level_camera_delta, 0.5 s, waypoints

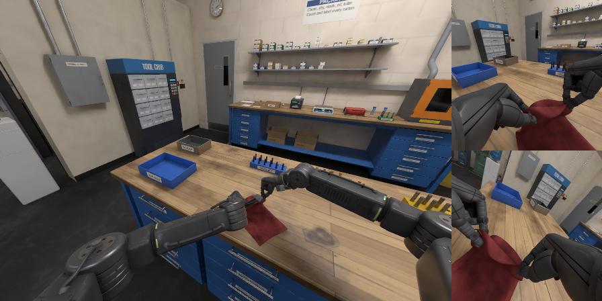R 161 467 484, -22 98 -3, -48 -8 88, 0, tips 14 31 105, 14 43 105, 5 38 52, -8 36 47, -18 35 43. L 79 466 436, 53 77 34, 45 8 -89, 0, tips 14 -33 106, 14 -45 106, 5 -38 53, -9 -36 47, -18 -35 42. Camera 1431, 0 46 89, 100 0 0

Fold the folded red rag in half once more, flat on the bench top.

R503499494501499501500t501522491i504480490m500500500r500500500l500500500 L504499493501500500500t501476490i504522490m500500500r500500500l500500500
